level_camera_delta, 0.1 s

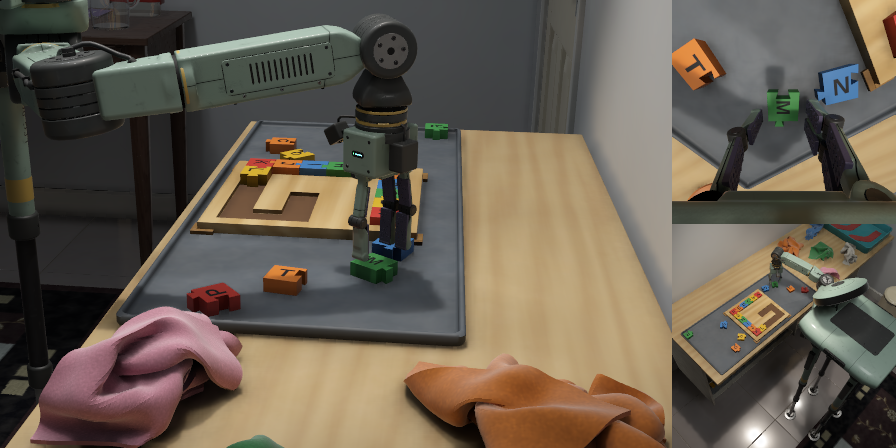R 60 462 1222, 0 100 0, 68 0 74, 54. Base. Camera 517, 0 34 94, 100 -1 0

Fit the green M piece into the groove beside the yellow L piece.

R498511501 B500500500
